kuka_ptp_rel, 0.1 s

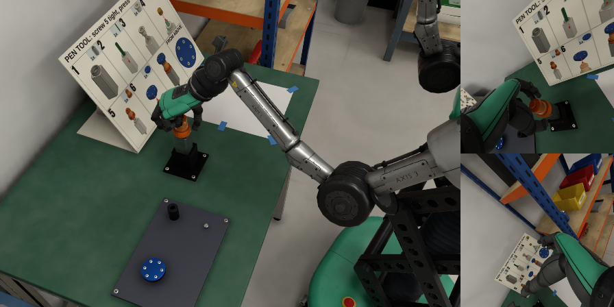R joints 31 -13 -18 130 -11 -93 93, 507 -31 448, 61 74 -29, 70 -67 -24, 96, tips 15 -12 123, 21 106 124, 4 106 125, -13 107 122, -28 104 102. L joints 32 18 -7 89 0 -87 35, 587 322 149, 0 -2 -100, -84 -54 1, 49, tips 15 -15 124, 24 -79 125, 6 -79 125, -10 -39 64, -22 -40 58. Torso joints 345. Base. Camera 108 764 841, 38 -50 -78, -79 -61 0

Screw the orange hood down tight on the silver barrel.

R: PTP_REL {A1 0.01, A2 -0.02, A3 -0.08, A4 -0.01, A5 -0.07, A6 -0.02, A7 0.03}
L: PTP_REL {A1 3.12, A2 -1.75, A3 -1.69, A4 -5.06, A5 -4.72, A6 -4.53, A7 10.98}
L: GRIP(48.5)
